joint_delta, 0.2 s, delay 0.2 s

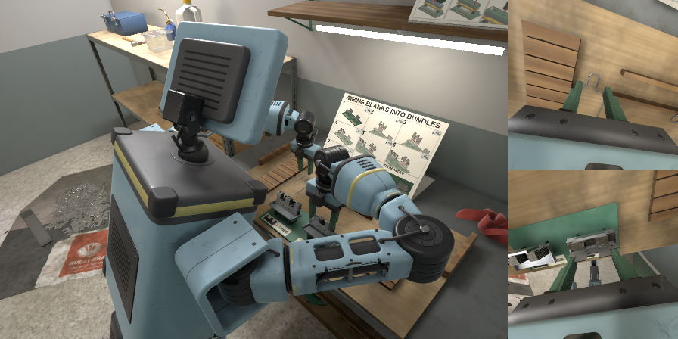R joints 118 37 -90 117 -79 92 -106, 393 -130 124, -13 -1 -99, 12 -99 0, 64. L joints 116 27 -101 79 94 -80 62, 579 154 59, 0 -1 -100, 17 -99 1, 38. Torso joints 431. Base. Camera -71 -578 800, 39 70 -60, 83 -55 -10

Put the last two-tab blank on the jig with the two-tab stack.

R500500500500500500500490 L497501499497500499499500 B500500500
